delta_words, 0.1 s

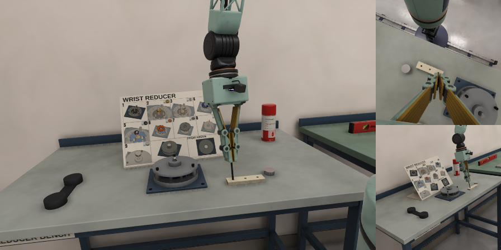R 118 276 673, 4 98 -17, -94 -2 -33, 4. Base. Camera 367, -2 25 97, 100 6 0

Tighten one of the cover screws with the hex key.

R up 8 away 1 tipaway 0 close 4 B500500500
